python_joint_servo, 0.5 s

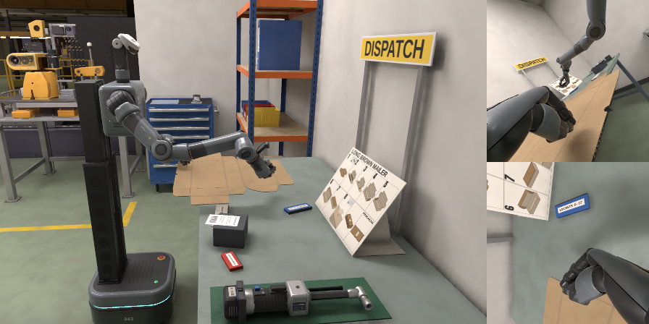R joints 35 29 -1 67 57 -67 111, 753 -300 988, 57 80 -18, 19 -34 -92, 0, tips 15 45 122, 24 51 125, 6 50 124, -13 52 121. L joints -34 55 -38 136 26 -1 -11, 317 85 889, 39 -44 -81, -53 61 -59, 0, tips 15 -45 122, 24 -51 125, 6 -50 124, -13 -52 121. Torso joints 726. Base. Camera 463 -1813 1522, 10 94 -31, 100 -10 1
right.servo_j([0.618, 0.509, -0.010, 1.167, 0.987, -1.171, 1.936])
right.gripper.move(0.000)
right.move_thumb(0.015, 0.045, 0.122)
right.move_index(0.024, 0.051, 0.125)
right.move_middle(0.006, 0.050, 0.124)
right.move_ring(-0.013, 0.052, 0.121)
left.servo_j([-0.588, 0.955, -0.655, 2.372, 0.458, -0.021, -0.200])
left.gripper.move(0.000)
left.move_thumb(0.015, -0.045, 0.122)
left.move_index(0.024, -0.051, 0.125)
left.move_middle(0.006, -0.050, 0.124)
left.move_ring(-0.013, -0.052, 0.121)
torso.move(0.726)
base.move(0.000, 0.000, 0.000)

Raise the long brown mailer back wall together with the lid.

right.move_thumb(0.021, 0.070, 0.108)
right.move_index(0.023, 0.033, 0.116)
right.move_middle(0.006, 0.042, 0.120)
left.servo_j([-0.588, 0.954, -0.655, 2.373, 0.457, -0.021, -0.201])
left.move_thumb(0.021, -0.071, 0.108)
left.move_index(0.023, -0.033, 0.116)
left.move_middle(0.006, -0.041, 0.120)
base.move(-0.035, 0.000, 0.002)
